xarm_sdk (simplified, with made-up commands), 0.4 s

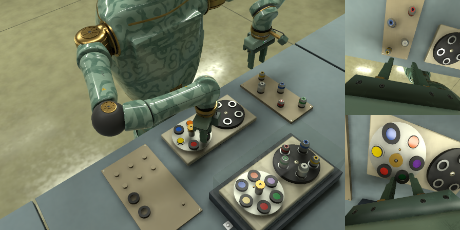R 413 -64 909, -1 0 -100, -50 87 0, 36. L 316 261 985, -1 0 -100, 0 -100 0, 47. Camera 936 -494 1764, -58 34 -74, 58 81 -8
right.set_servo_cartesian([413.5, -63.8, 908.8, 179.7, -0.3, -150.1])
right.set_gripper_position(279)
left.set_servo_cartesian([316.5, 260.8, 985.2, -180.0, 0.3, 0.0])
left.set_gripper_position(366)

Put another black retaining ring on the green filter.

right.set_servo_cartesian([413.5, -64.3, 905.8, 179.7, -0.3, -150.1])
right.set_gripper_position(233)
